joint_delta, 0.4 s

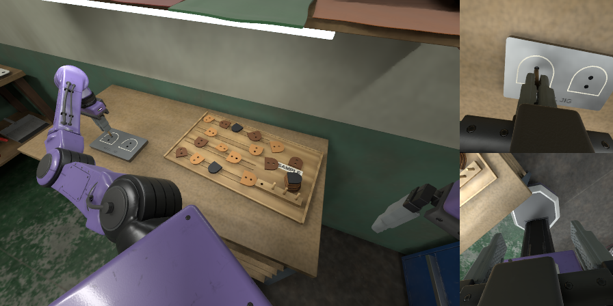R joints 168 25 54 114 5 -96 88, 326 -66 328, 0 0 -100, 0 -100 0, 94. L joints 125 123 87 60 -75 -128 7, 69 818 71, 0 0 -100, 47 -88 0, 7. Torso joints 706. Base. Head 50 51. Camera 99 58 597, 41 48 -78, 77 -64 0

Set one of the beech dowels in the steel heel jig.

L502500495497498505496494 B500500500
